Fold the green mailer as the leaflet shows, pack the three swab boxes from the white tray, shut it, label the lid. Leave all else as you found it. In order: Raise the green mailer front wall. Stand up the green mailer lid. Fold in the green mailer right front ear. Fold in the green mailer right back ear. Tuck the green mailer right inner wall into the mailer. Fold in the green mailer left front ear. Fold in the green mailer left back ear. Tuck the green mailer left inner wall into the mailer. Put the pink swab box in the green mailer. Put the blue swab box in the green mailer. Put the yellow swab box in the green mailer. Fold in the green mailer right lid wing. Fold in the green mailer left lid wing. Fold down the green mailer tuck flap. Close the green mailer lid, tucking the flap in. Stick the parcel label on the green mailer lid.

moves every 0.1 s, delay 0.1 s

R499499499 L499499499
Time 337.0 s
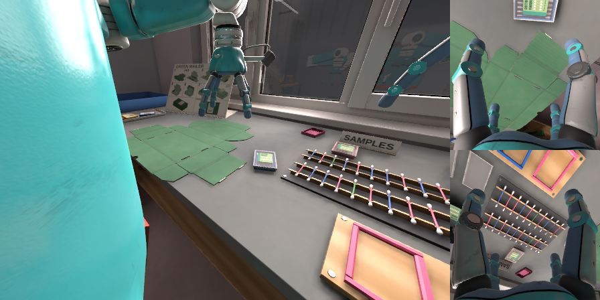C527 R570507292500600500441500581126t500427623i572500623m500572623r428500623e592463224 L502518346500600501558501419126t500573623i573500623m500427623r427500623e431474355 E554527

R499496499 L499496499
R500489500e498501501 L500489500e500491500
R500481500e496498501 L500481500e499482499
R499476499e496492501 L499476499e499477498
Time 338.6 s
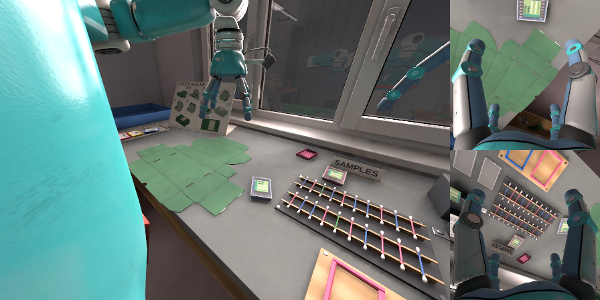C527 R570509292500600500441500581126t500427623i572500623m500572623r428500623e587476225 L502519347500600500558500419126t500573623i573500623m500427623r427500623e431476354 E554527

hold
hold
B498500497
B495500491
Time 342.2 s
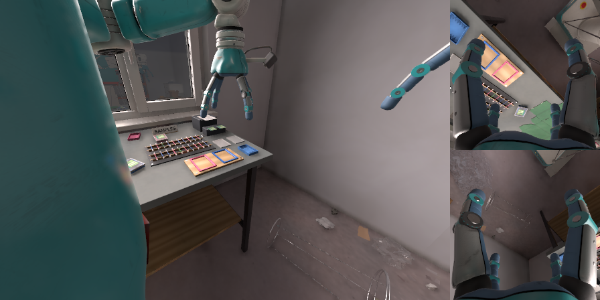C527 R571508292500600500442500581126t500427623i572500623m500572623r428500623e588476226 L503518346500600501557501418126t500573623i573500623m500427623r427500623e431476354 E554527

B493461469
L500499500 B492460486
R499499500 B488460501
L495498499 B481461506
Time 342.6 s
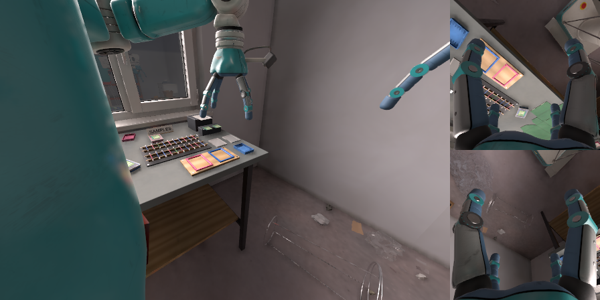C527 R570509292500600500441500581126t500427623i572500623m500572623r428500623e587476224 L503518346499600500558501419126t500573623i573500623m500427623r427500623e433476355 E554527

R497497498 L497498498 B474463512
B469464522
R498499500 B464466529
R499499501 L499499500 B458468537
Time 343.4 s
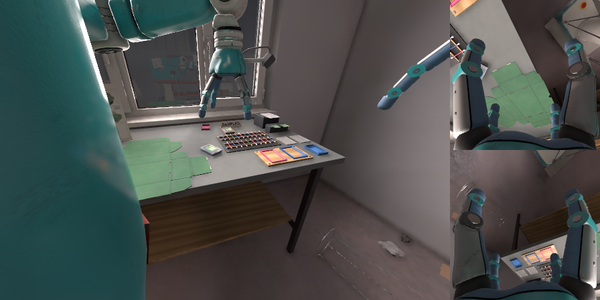C527 R570508292500600500441500581126t500427623i572500623m500572623r428500623e590476224 L502518346500600500558501419126t500573623i573500623m500427623r427500623e437475357 E554527

R500499500 B446483555
B447487554
R500499500 L500499500 B448490553
B452494548
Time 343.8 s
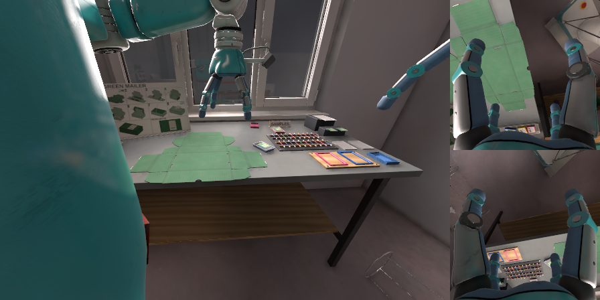C527 R570508293500600500441500581126t500427623i572500623m500572623r428500623e590476224 L502518347500600501558501419126t500573623i573500623m500427623r427500623e437476357 E554527

B456497544
B461498544
B467500539
B474502533
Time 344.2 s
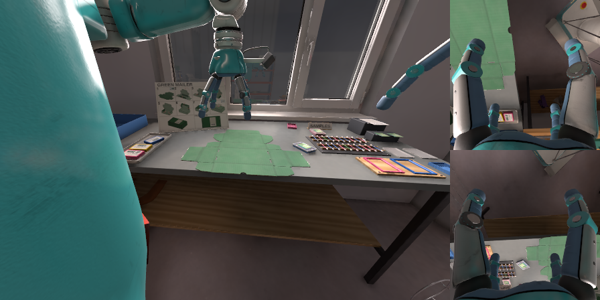C527 R570508293500600500441500581126t500427623i572500623m500572623r428500623e589476225 L502518347500600501558501419126t500573623i573500623m500427623r427500623e435475356 E554527

B481502529
B488503524
L501499500 B495504514
R501499499 L502499500 B502504513
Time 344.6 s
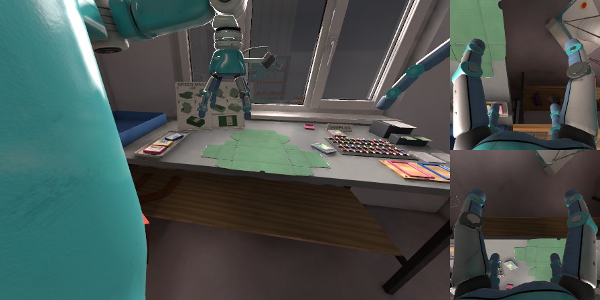C527 R570508293500600500441500581126t500427623i572500623m500572623r428500623e587476225 L502518347500600501558501419126t500573623i573500623m500427623r427500623e432475354 E554527

B508505518
L499499500 B514506526
R499499501 B520507531
L500499501 B526508535
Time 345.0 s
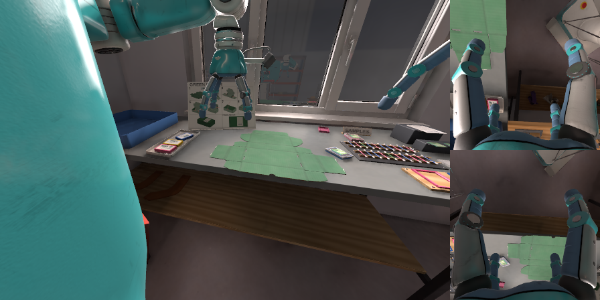C527 R570508292500600500441500581126t500427623i572500623m500572623r428500623e587476223 L502518347500600501558501419126t500573623i573500623m500427623r427500623e433476355 E554527

B531509537
L500499500 B535510542
B537511547
R499499501 B539513551
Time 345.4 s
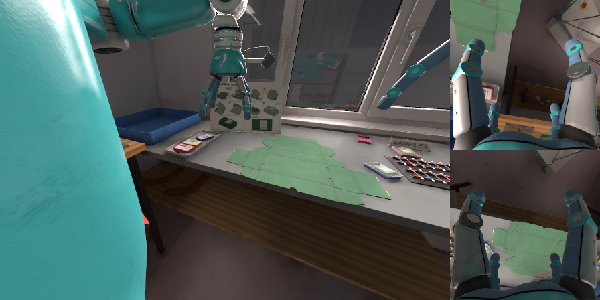C527 R570508293500600500441500581126t500427623i572500623m500572623r428500623e585476222 L502518347500600501558501419126t500573623i573500623m500427623r427500623e433475355 E554527

B541515554
B542517556
B541518556
L499499500 B540520553
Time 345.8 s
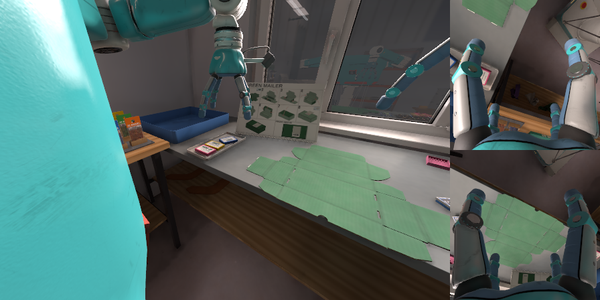C527 R570508293500600500441500581126t500427623i572500623m500572623r428500623e585476221 L502518347500600501558501419126t500573623i573500623m500427623r427500623e433475354 E554527

B538522547
B534524542
B530526535
B525528526
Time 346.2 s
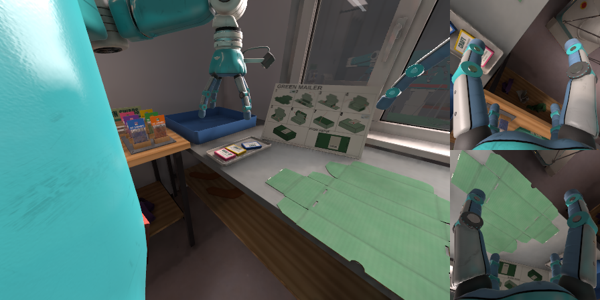C527 R570508293500600500441500581126t500427623i572500623m500572623r428500623e585476222 L502518347500600500558501419126t500573623i573500623m500427623r427500623e432475354 E554527

L500499500 B520529517
B514531508
R499498499 L499498499 B508532497
B502533486
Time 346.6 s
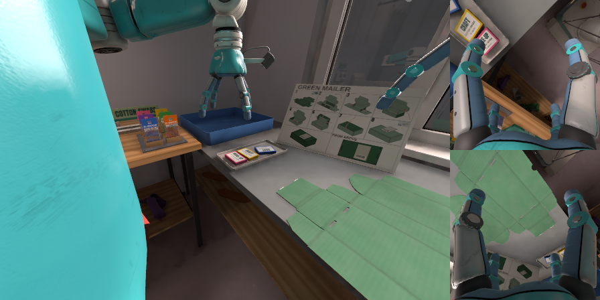C527 R570508293500600499441500581126t500427623i572500623m500572623r428500623e586476224 L502519347499600500558501419126t500573623i573500623m500427623r427500623e431475354 E554527

R499498498
R501499498
hold
hold
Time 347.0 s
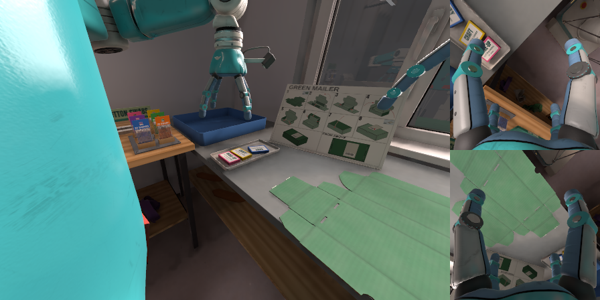C527 R570508293500600500441500581126t500427623i572500623m500572623r428500623e587476225 L502518347500600500558501419126t500573623i573500623m500427623r427500623e431475354 E554527

hold
hold
hold
hold
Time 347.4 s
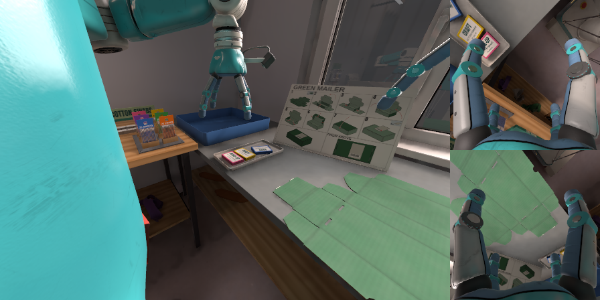C527 R570508292500600500441500581126t500427623i572500623m500572623r428500623e587476225 L502518347500600501558501419126t500573623i573500623m500427623r427500623e431475354 E554527

hold
B500500500 E499500
E485502
E458506
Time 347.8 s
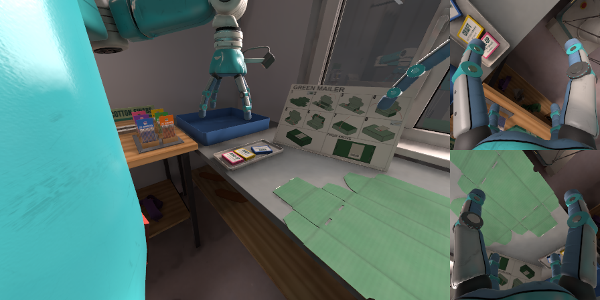C527 R570508293500600500441500581126t500427623i572500623m500572623r428500623e587476226 L502518347500600500558501419126t500573623i573500623m500427623r427500623e430475354 E554527

E424511
E393516
E372518
E366519
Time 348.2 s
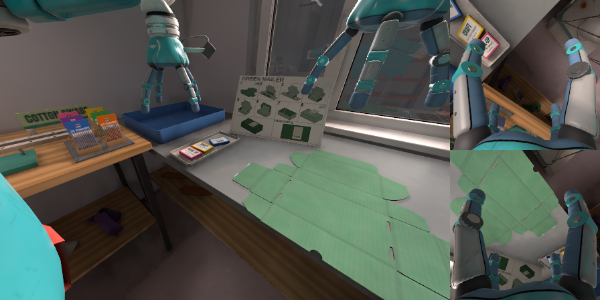C530 R544507312500600500417500556126t500427623i572500623m500572623r428500623e583474255 L462517340499600500582501443126t500573623i573500623m500427623r427500623e392474323 E535530

E375518
E397515
E431510
hold
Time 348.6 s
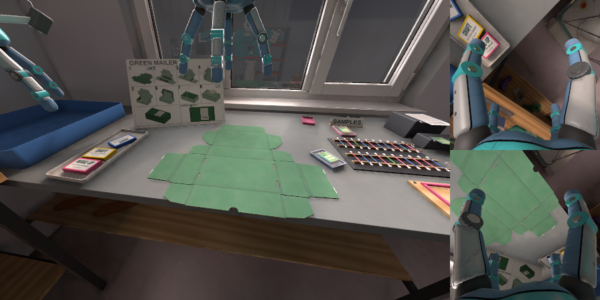C534 R496505323500600500400500507126t500427623i572500623m500572623r428500623e558473292 L411516306499600500600501492126t500573623i573500623m500427623r427500623e359473257 E505534

hold
hold
hold
hold
hold
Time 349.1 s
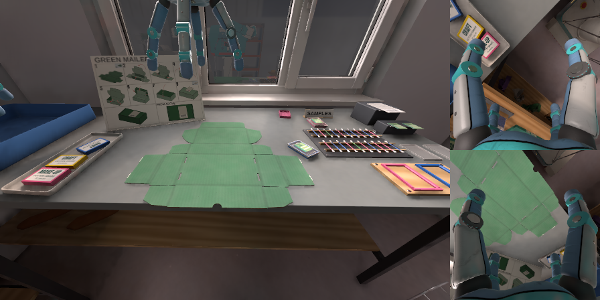C535 R488505322500600500400500499126t500427623i572500623m500572623r428500623e553473297 L405515299499600500600501500126t500573623i573500623m500427623r427500623e357472245 E500535

R503500501500503501500t500501500i499500500m500499500r501500500 L502500502500503501500t500499500i499500500m500501500r501500500
R518510510502519503500t500509500i491500500m500491500r509500500e527498505 L512508516501519503500t500491500i491500500m500509500r509500500
R534521519503537506500t500512500i488500500m500488500r512500500e548503506 L523516532503536506500t500488500i488500500m500512500r512500500
R543526523503544508500t500511500i489500500m500489500r511500500 L529519540504544508500t500489500i489500500m500511500r511500500
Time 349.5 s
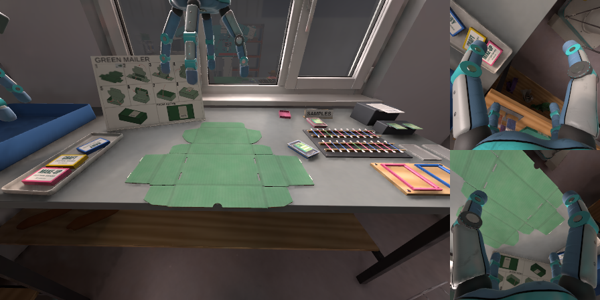C535 R493508326497600502402497519121t500433624i567500624m500567624r433500624e558472298 L408518304496600502598504480122t500568624i567500624m500433624r432500624e359475249 E500535

R543527523503545508500t500508499i490500499m500490499r510500499 L529519540504545508500t500492500i489500500m500511500r511500500
R541526522503546508500t500506500i489500500m500489500r511500500 L527520538504546508500t500494500i489500500m500511500r511500500
R541525522503545508500t500505500i489500500m500489500r511500500 L527520538504545508500t500495500i489500500m500511500r511500500
R542526523504545508500t500506500i488500500m500488500r512500500 L528519539504545508500t500495500i489500500m500511500r511500500
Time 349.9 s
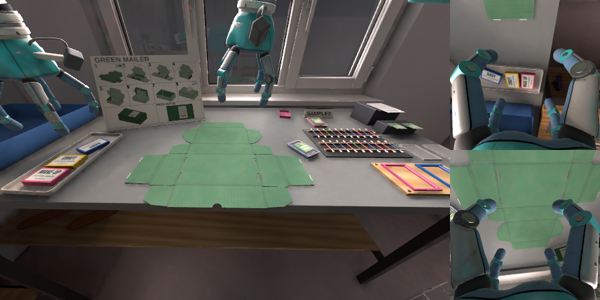C535 R511521336489599512438484577097t500444623i554500623m500554623r446500623e578482298 L420527322489599512562517423097t500556624i554500624m500446624r446500624e371485267 E500535

R542526523504546508500t500507500i489500500m500489500r511500500 L527519539503546508500t500494500i489500500m500511500r511500500
R541525522503545508500t500508500i489500500m500489500r511500500 L526519538503546507500t500492500i489500500m500511500r511500500
R540526522503545507500t500508500i488500500m500488500r512500500 L526520539504546507500t500492500i488500500m500512500r512500500
R541526522504546507500t500508500i488500500m500488500r512500500 L527520539504546507500t500491500i488500500m500512500r512500500e525502518
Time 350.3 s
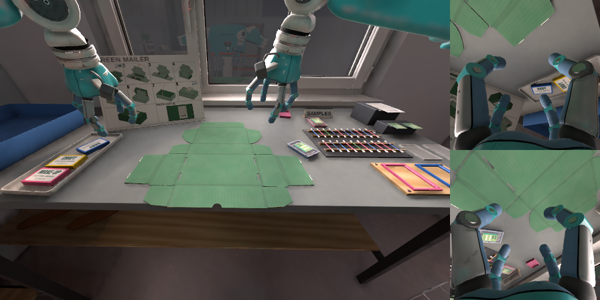C535 R530533347490596524503476597076t500452623i541500623m500541623r459500623e592492292 L432536340490596524496524403077t500549624i541500624m500459624r459500624e382488277 E500535

R540526522504544508500t500509500i488500500m500488500r512500500 L526519538504544507500t500492500i488500500m500512500r512500500e525501517
R535528519503539507500t500512500i487500500m500487500r513500500 L523521532504539507500t500489500i487500500m500513500r513500500
R529532513502533505500t500512500i492500500m500492500r508500500 L518526525503532506500t500488500i489500500m500511500r511500500
R517536505502520503500t500512500i494500500m500494500r506500500 L510533512502520503500t500487499i494500499m500506499r506500499
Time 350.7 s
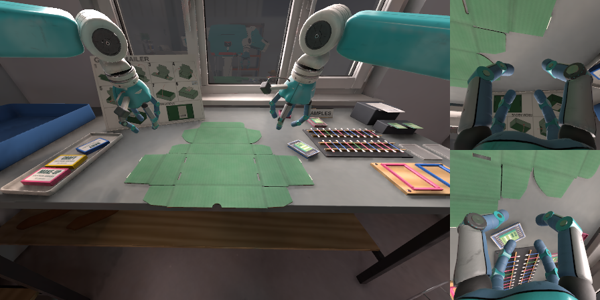C535 R546546357498595533562476574050t500464623i527500624m500527624r473500624e597501287 L443546356498594533438525425052t500537624i528500624m500472624r472500624e394490285 E500535

R506537497501508501500t500513500i496500500m500496500r504500500 L504536499501508501500t500487499i496500499m500504499r504500499
R500523495t500508497i486500495m500486495r514500495 L501523495t500495498i492500497m500509497r508500497
Rt500503500i498500500m500498500r502500500 Lt500488495i478500490m500522490r522500490
Rt500506498i491500497m500491497r509500497 L500499499t500498500i499500500m500501500r501500500
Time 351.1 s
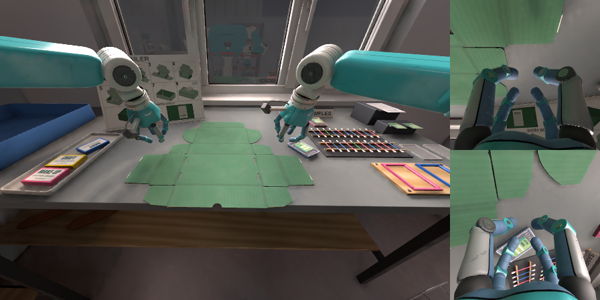C535 R549559357501594534572476565027t500477622i518500622m500518622r482500622e596508283 L445559358500594534429524434031t500525622i520500622m500481622r480500622e398496285 E500535

R500498499t500514494i483500491m500483491r517500491 Lt500490497i490500495m500510495r510500495
Rt500501500i501500500m500501500r499500500 Lt500503503i511500505m500489505r489500505
Rt500496502i509500503m500509503r491500503 Lt500502502
L500497499m500490504
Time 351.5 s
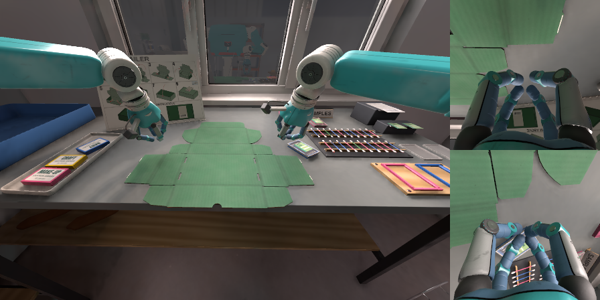C535 R549559357501594534571476566014t500484620i511500619m500511619r489500619e596508283 L445559358500594534429524434020t500519621i514500620m500486620r486500620e398496285 E500535

R500497499 L500496499
Rt500499501
L500498499500501500500
R500498499
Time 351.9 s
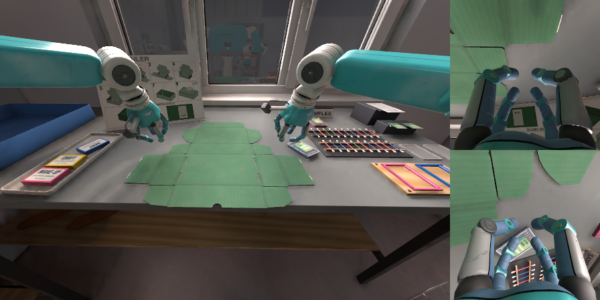C535 R549558357501594534571476566029t500478623i521500623m500521623r479500623e596508283 L445558358500594534429524434030t500522623i521500623m500479623r479500623e398496285 E500535

hold
R500504499 L500505499
R500516499 L500516499
R500522499 L500521500
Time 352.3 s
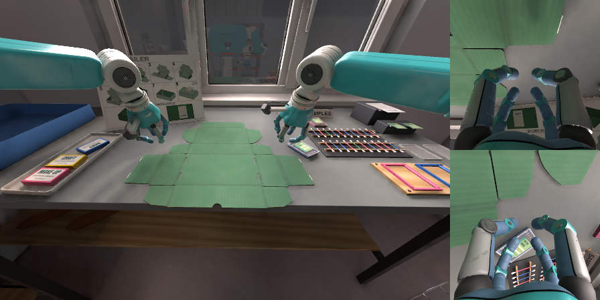C535 R549560357501594534571476566030t500478623i522500623m500522623r478500623e596508283 L445560358501594534429524434030t500522623i521500623m500479623r479500623e398496285 E500535

R500519499 L499519500
R500514500 L499514499
R499511499 L500511499
R499507499 L500507499
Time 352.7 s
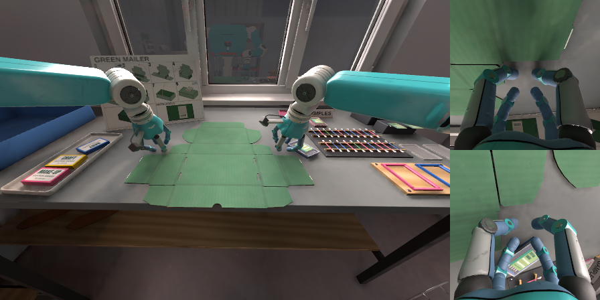C535 R549568357501594534571476566030t500478623i522500623m500522623r478500623e594512282 L445568358501594534429524434030t500522623i521500623m500479623r479500623e401501284 E500535

R500503499
L500504499500500500500
R501500500
Lt500502502i502500501
L500502498
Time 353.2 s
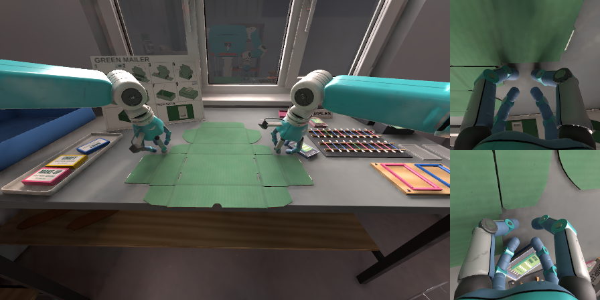C535 R549570357500594534571476566029t500479623i522500623m500522623r478500623e593512282 L445569358500594534429524434028t500520622i520500623m500479623r479500623e401501285 E500535

R501499499t500499500 L500500498t500503502
R501499493 L500498493i503500501
R500499485 L500498484
R499498479t500498501 L500499478t500503501i501500500
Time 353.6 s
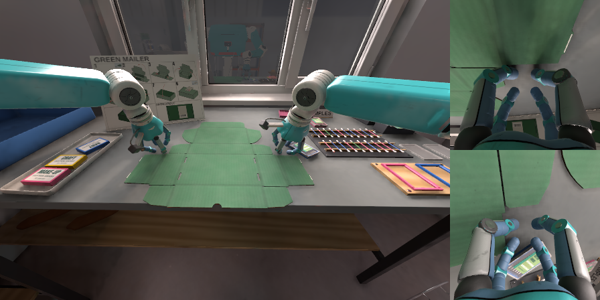C535 R549570355501594534571476566028t500479623i522500623m500522623r479500623e594513281 L445568356500594534429524434029t500521623i522500623m500479623r479500623e400501284 E500535

R499498477 L500499477t500503501e486499493
R499499478t500498501 L500499477i499500500
R499499478 L500499477
R500492484 L500490483
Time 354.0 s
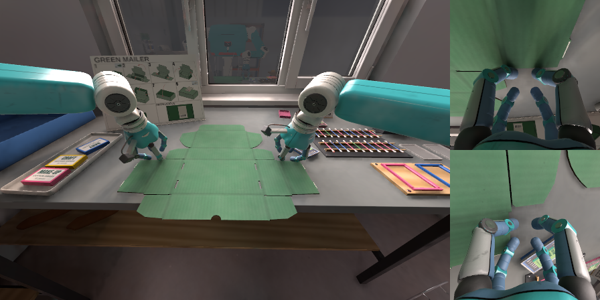C535 R549570345501594534571476566029t500479623i522500623m500522623r478500623e600516276 L445568346500594535429524434030t500522624i522500623m500479623r479500623e394501280 E500535

R500479497e506492503 L500474493
R500469506e504485509 L504467492501500499500t500507499i508500500m500492500r492500500
R500467508t500501500 L510476480503501498500t500506499
R500475506495505507500t500498499i503500500m500503500r497500500 L515486467504501498500
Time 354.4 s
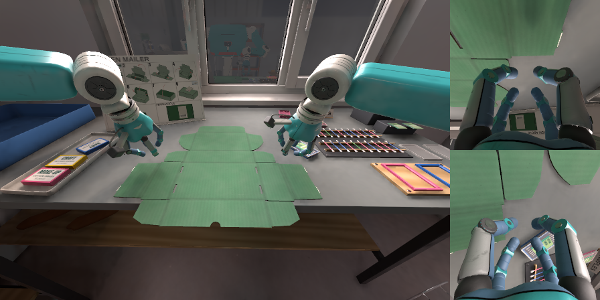C535 R549561344501594534571476566030t500477624i522500623m500522623r478500623e603513277 L446559341501593536429526435038t500527624i524500623m500476623r476500623e389498279 E500535

R501487505486513519500 L518492458505502497500i503500500
R501497504479519527500t500498500m500502500 L520495454506502497500
R501500503477521530500 L521497453506501497500
R501500503477521530500 L520497452506501497500
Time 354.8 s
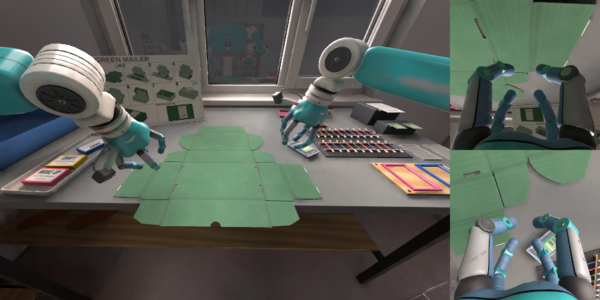C535 R549556346477596513586514550035t500476623i524500623m500524623r476500623e601512279 L454556323506590543428534439045t500530623i529500623m500471623r471500623e384500274 E500535

R502500502477520530500 L520497452506502497500e501516491
R502501502477520529500 L521500454508502498500e508521492
R501501502477521529500 L524505455512501500500e516530492
R501501501478521529500 L525509457516501501500
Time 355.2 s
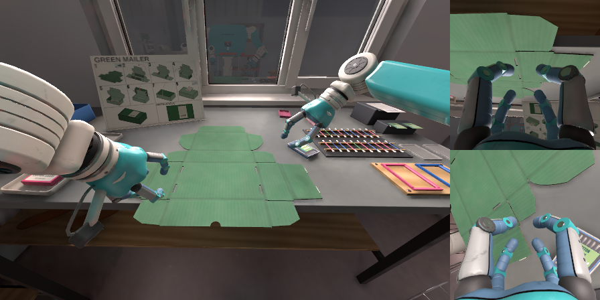C535 R549556347437578495577563508035t500476623i524500623m500524623r476500623e598514279 L464556303510584554428543445046t500530623i529500623m500471623r471500623e385508269 E500535

R501502501477520530500 L526514458520501502500
R500502501477520530500 L527516463522500503500
R500501501477521529500 L526518468522499502500
R501501500482516522500 L525520479518500501500e534526486
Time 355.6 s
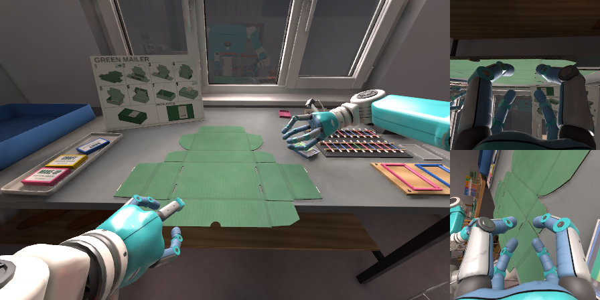C535 R548557348408539498537585462035t500476623i524500623m500524623r476500623e593516279 L475563286508565576427555460046t500530623i529500623m500471623r471500623e398526263 E500535

R500500499492507510500 L524523493512500500500e529516493
L517519502507500500500e519510496
R500499500500500500500 L508508502
hold
